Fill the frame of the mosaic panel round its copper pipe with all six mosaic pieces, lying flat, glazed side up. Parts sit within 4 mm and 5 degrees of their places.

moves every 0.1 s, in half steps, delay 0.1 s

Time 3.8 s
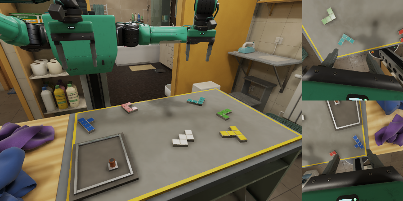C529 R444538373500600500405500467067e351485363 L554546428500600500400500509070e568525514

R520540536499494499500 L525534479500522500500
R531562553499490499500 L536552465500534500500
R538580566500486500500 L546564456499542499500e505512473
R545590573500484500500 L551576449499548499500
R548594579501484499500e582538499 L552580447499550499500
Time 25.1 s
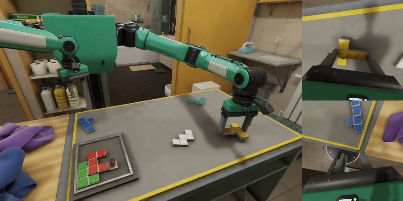C529 R419580406500600500429500429040e344501358 L580597368500600500400500494082e560547460

L462446495500522500500
L437460489500538500500
L414478483500552500500e493494481
L394490476500564500500e489498474
L382494475500572500500e485504467
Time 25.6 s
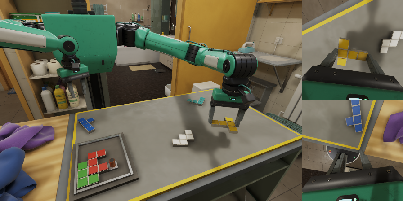C529 R419580406500600500429500429040e344500358 L562588364500600500406500534082e560544457

L375496476501576501500e481508460
L372494479501576501500
L373494480500576500500
L380496479500576500500
L382498478500576500500
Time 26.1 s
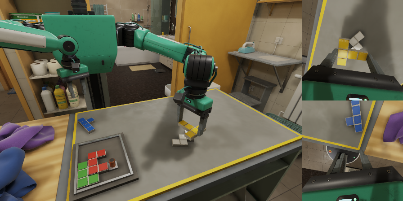C529 R419580406500600500429500429040e344501358 L531588359500600500446500584082e555546449

L379496477500574500500
L375496479500574500500e458498438
L370496477500576500500e452496435
L372498479500576500500e446500435
L377500482499576501500e443500438
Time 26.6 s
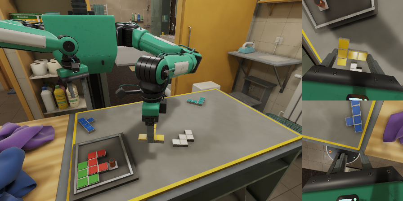C529 R419580406500600500429500429040e344501358 L498588352501600500516499599082e545546434

L380500485499576501500
L380496485500576500500
L383496482500572500500
L386502479499568501500
L403508482499560501500
